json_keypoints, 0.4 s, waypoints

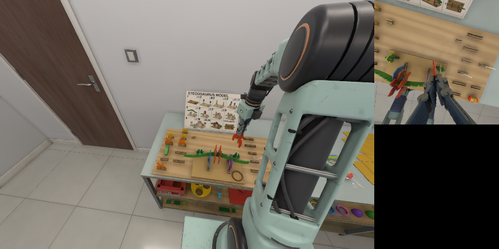R 491 -81 256, 1 -1 -100, 48 -88 1, 3. Base. Camera 2 145 735, 73 9 -68, 12 -99 0
{"arm": {"points": [489.6, -80.1, 376.1, 485.4, -71.2, 255.9, 496.4, -91.6, 256.2]}, "base": [0.0, 0.0, 0.000]}

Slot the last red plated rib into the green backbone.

{"arm": {"points": [425.0, -21.1, 382.7, 424.2, -11.7, 262.7, 425.6, -31.7, 262.8]}, "base": [0.0, -0.1, 0.000]}
